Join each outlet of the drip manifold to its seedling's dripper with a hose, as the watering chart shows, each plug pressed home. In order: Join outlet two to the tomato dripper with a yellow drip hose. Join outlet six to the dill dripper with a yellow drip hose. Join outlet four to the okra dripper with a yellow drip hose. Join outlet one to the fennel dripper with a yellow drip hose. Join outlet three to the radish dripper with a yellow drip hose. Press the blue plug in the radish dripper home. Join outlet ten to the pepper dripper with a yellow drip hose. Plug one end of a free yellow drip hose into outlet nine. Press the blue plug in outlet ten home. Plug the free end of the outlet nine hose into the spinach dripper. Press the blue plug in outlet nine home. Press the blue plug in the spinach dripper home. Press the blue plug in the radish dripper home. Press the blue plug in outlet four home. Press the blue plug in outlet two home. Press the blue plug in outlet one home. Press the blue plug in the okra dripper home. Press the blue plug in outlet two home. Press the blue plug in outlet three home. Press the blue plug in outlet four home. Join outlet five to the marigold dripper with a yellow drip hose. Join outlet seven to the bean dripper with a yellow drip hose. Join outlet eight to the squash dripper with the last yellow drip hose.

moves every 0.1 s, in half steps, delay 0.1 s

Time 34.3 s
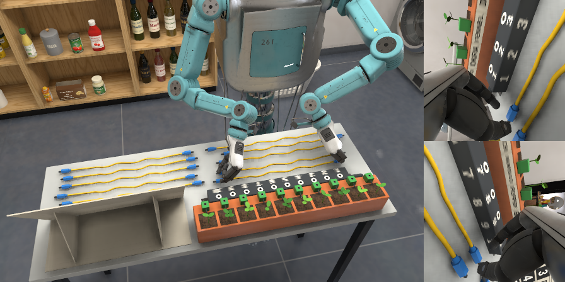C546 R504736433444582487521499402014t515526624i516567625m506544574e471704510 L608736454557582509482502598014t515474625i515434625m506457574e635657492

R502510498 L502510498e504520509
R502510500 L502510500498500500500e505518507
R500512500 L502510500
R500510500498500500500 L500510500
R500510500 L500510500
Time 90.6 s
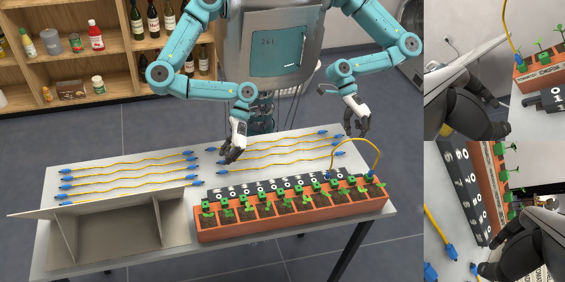C546 R507723443444582485521497402014t515526624i515567625m506543575e456673484 L617718462507596473445526579014t515474624i515432625m507457574e667676526

L488516502521514474500
L488514500522514476500
L488514500524514475500
L486516499524514475500
L484518499522514476500
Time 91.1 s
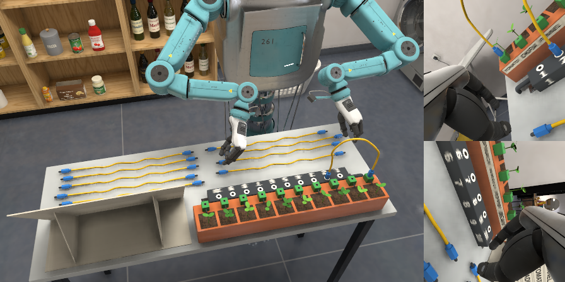C546 R507723443444582485521497402014t515526624i515567625m506543575e456673484 L615722463526596489460521589014t515474624i515432625m507457574e660676517

L486520501522514476500
L486518499522514476500e469494467
L487516496518512478500
L487516496517512481500
L490514500515510483500
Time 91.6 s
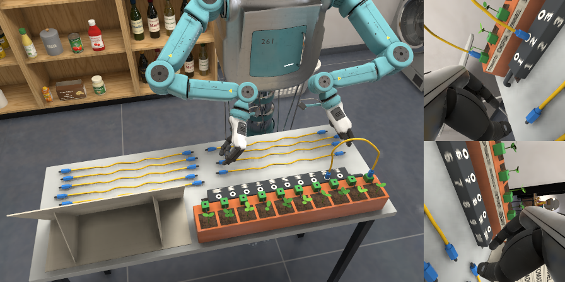C546 R507723443444582485521497402014t515526624i515567625m506543575e456673484 L612727463548588503477509597014t515474624i515432625m507457574e651675510

L492512500514508485500
L494510499510506488500
L496508499508506490500
L498506498
hold
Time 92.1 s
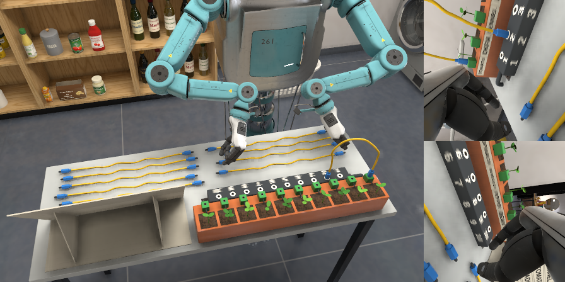C546 R507723443444582485521497402014t515526624i515567625m506543575e456673484 L611729463557582507483503598014t515474624i515432625m507457574e647676507

hold
R500516502502502500500 L500510500
R502532502 L498520500
R502542502500502500500 L498528500
R502546502500504500500 L498530500
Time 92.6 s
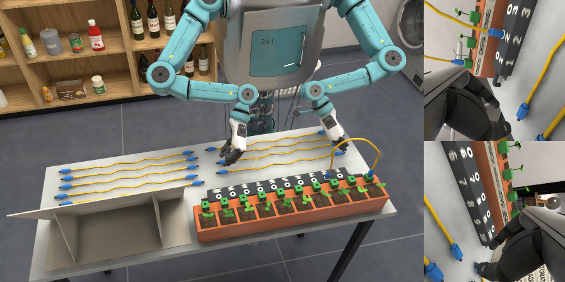C546 R507729443444582486520497402014t515526624i515567625m506543575e458675485 L610733463557582508483503598014t515474624i515432625m507457574e646677507

R503546504 L498530500
R502540502 L498528498
R500534500 L498524498
R500528498 L498518500
R500522498 L500512500e498500498
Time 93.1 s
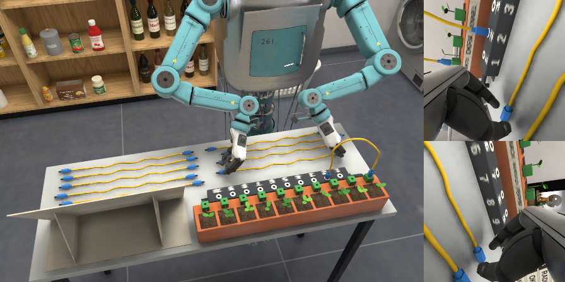C546 R507739443444582487519498402014t515526624i515567625m506543575e460680487 L610740463557582508483503598014t515474624i515432625m507457574e644681509

R500516500 L500510500e499498496
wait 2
Rt501500500
hold
L502500502
R496502499
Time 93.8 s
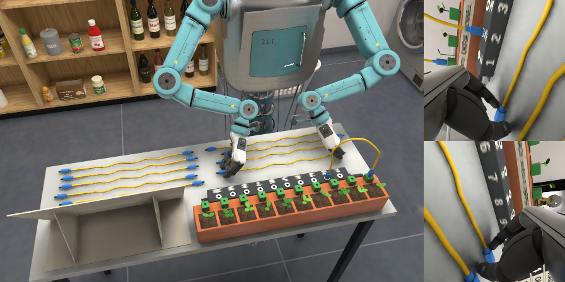C546 R507741443444582487519498402014t515526624i515567625m506543575e460681487 L610741463557582507483503598014t515474624i515432625m507457574e644680508

R494502499 L505502503500498500500
hold
Lt501500500
hold
Rt501500501
Rt501502500i500498500 Lt501498500i500503500
Rt500504500i500496500 Lt501496500i500505500
Rt500505500i500496500 Li500505500
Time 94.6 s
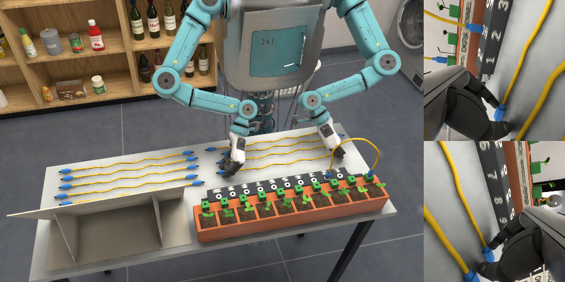C546 R507741443444582487519498402012t515527624i515565625m506543575e460681487 L610741464557582508482503598012t514472624i515434625m507457574e644680509

Ri500495500 Lt501495500i501505500
R500500500t501505500i500495500 Lt501496500i501505500
Rt501505500i500495500 Lt501496500i501505500
Rt501505500i501495500 Lt500496500i500505500
Rt501507498i501493498m500500499 Lt501499500i500502500
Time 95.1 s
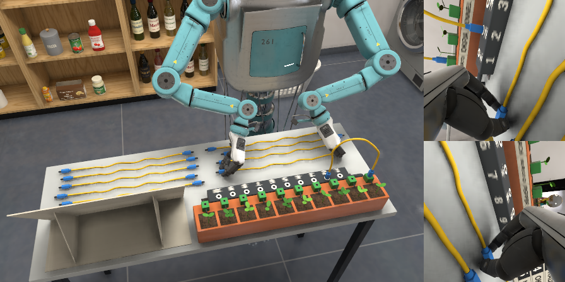C546 R507741443444582487519498402004t514532625i515560626m506543575e460681487 L610741464557582508482503598005t514468624i516440626m507456574e644680508

Rt503521492i504479491m500500497 Lt502486495i502515494m500500499
Rt505533484i507468483 Lt504474490i505525488m500500497
Rt504526489i505475488m500500497 Lt503480493i504518492
Rt503518494i503483493m500500497 Lt503482494i503515494m500500497
Rt503516494i503484493m500500497 Lm500500497
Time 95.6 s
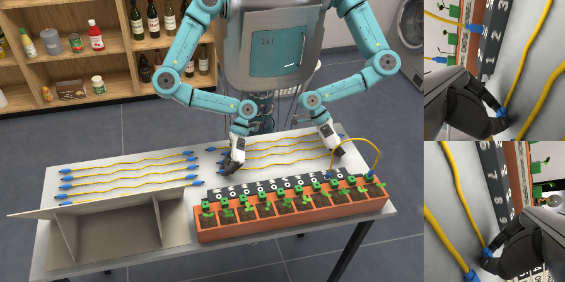C546 R507741443444582487519498402002t514534624i516558625m506544571e460681487 L611741464557582508482503598002t514467624i518443625m507456571e644680509

Rm500500497 Lt503478492i502519492m500500497
Rt503519493i503482492m500500497 Lt503479492i502518492m500500497
R500498500t502517494i502484494m500500497 L500500500i501519492m500500497
R500488498m500500497 L498492500t505475490i501523489m500500497
R502476498m500500497e498486490 L498478498t505476490i504522490m500500497
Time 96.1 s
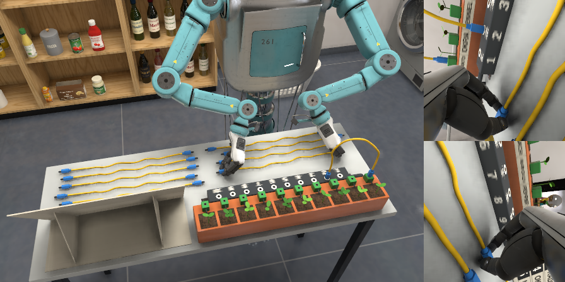C546 R507741443444582487519498402002t514534624i516558625m506544567e459680487 L611741464557582508482503598002t514467624i516443625m507456567e645680508

R506462499t503517494m500500497 L495464497t504483494i503515494m500500497
R510456498500502498500m500501498 L493456495500500502500
R513450495496506491500m500501498 L491452494496496509500i501516493m500499498
R517450495495508483500 L490452492489492516500
R519454494493512475500 L493460495484488521500
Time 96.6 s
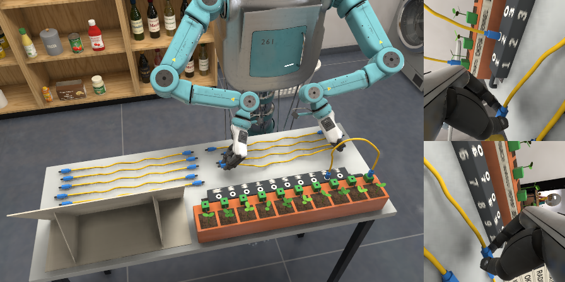C546 R509730442448584487516495401003t515534624i516558625m506545563e459677485 L608730462553585507480505598003t515466624i516442625m507456563e647677507

R519460494491514471500 L495466497480486524500
R520468496490516469500 L495472497480486526500e521496512
R520474498490516467500 L495474497480486526500
R520480496490514467500 L497478496480486526500
R517482495490514467500e491500506 L497480496480486526500
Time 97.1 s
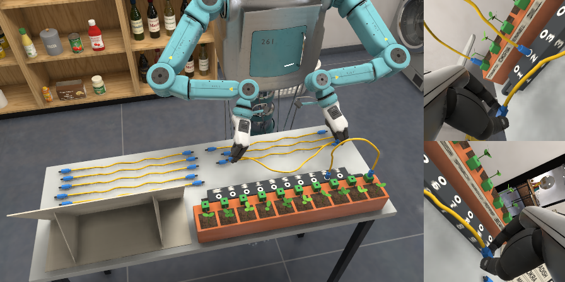C546 R516720441474595484498483401003t515534624i516558625m506545563e457677487 L606722461529596495464516592003t515466624i516442625m507455563e652677511

R519484494492516467500 L497482496479486528500
R519486494492516467500 L495484497479486528500
R521492494490514467500 L496488499480486526500
R519496494490514467500 L495488497480486524500
R519498494490514467500t502519493i503482493 L497490494482486524500e512506518
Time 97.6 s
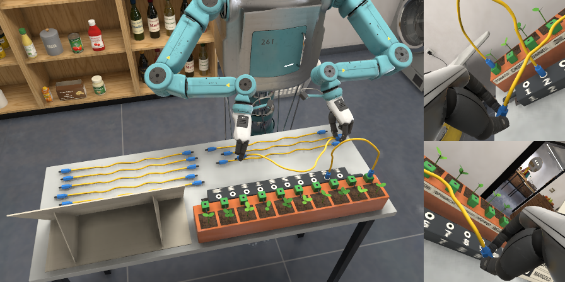C546 R522718439501597477478478405003t515534624i516558625m506545563e455679489 L604717459506598479447521582003t516466624i516442625m507455563e656680517

R519500492490516467500t502517494i503484494 L497490493482488524500e509504517
R517502493490516469500 L497492493482488524500e508508519
R515502493490516469500t502519493i503482493 L497494494482488524500e506512519
R515502493490514467500t502517494i503484494 L497494494482488522500t501483494i503516494e505512517
R515504493490514467500 L497494493484488521500
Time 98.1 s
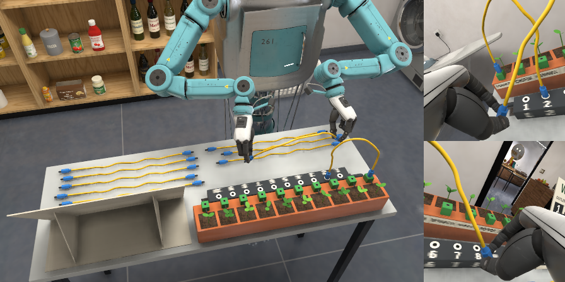C546 R527717437523592467460478411003t515534624i516558625m506545563e455684494 L603715457489593465435520573003t516466624i516442625m507455563e659682522

R515506491490516467500 L497496493484488521500
R517508491490516467500t502519493i502482492 L497498493484488521500
R517506491490514467500t502517494i501484493e507518515 L497498493484490521500
R519506492490514467500e509518515 L497498493482488522500
R521508490490516467500i503484494 L496496491482488524500
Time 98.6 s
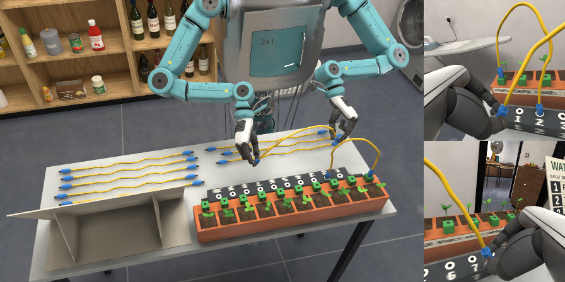C546 R533718434546576453441487420003t515534624i516558625m506545563e457689498 L601714454475582448423516561003t515466624i516442625m507455563e659686527

R524510487490516469500 L494496491482488524500
R526510485491514471500 L496498491482488524500
R529512482491512473500 L494498489482488524500
R530514478494508481500 L494496491482488524500e494512509
R532518476496506489500 L495496493485490519500e493508507
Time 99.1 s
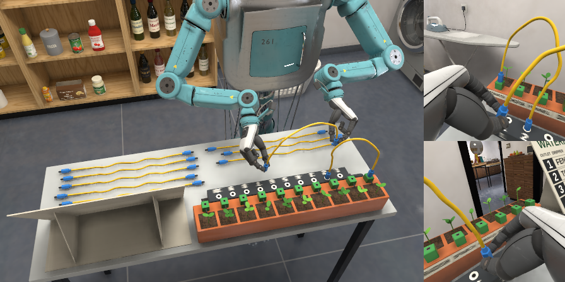C546 R541721429556559442430497429003t515534624i516558625m506545563e465696501 L599712451465565432414506550003t515466624i516442625m507455563e657690531

R528524476 L497498494488492514500
R523528479 L497498496492494510500
R515526485 L498498498
R510520488 L500498498498498502500
R505510495 L500500498
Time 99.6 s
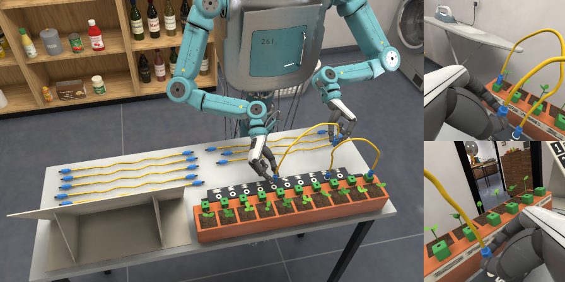C546 R546727424556557441429498430003t515534624i516558625m506545563e472698501 L598711450463558427411502546003t515466624i516442625m507455563e656692532

R502502498
hold
hold
hold
R496504501496500499500e494498499
R494508501491500498500
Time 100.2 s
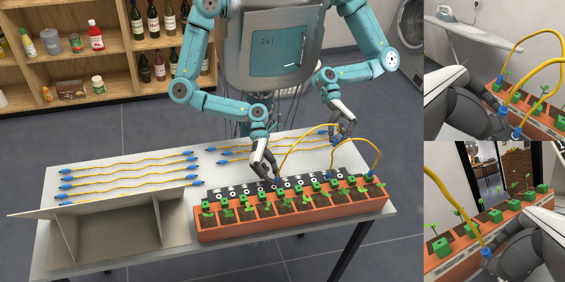C546 R546728423557556440429497430003t515534624i516558625m506545563e472698500 L598711450463557427411502546003t515466624i516442625m507455563e656692532

R496510501
R498510500
R498508500
R498508500
R498508500
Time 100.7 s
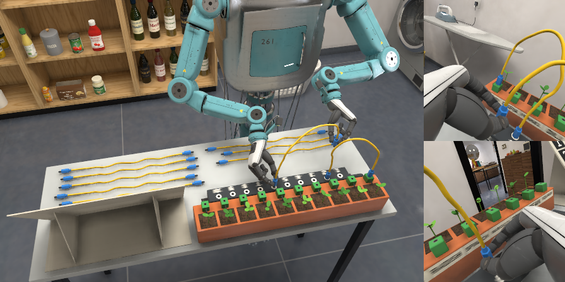C546 R545730423557554438429496430003t515534624i516558625m506545563e472699501 L598711450464557427411502546003t515466624i516442625m507455563e656692532

R500508500
R500510500
R500512500t503519493i503482493
R500500500500500500500t503524490i504477490
Rt503526489i504475488 Lt500484494
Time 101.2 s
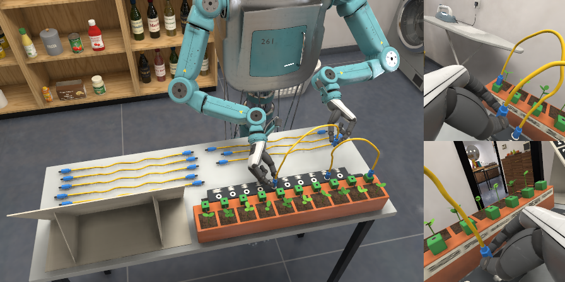C546 R546731423557554438429495430002t515534624i517558625m506545563e472699502 L598711450464557427411502546003t515466624i516442625m507455563e656692532

hold
hold
hold
hold
Rt502523491i504477490 Lt503484495
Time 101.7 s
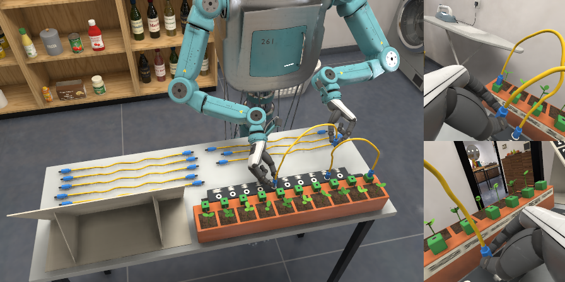C546 R546731423557554438429495430002t516534624i516558625m506545563e472699502 L598711450464557427411502546003t513466623i517442625m507455563e656692532

Rt501516494i503484494
Rt501517494
Rt501518493i502482492 Lt504483495
Rt501517494i502484493
hold
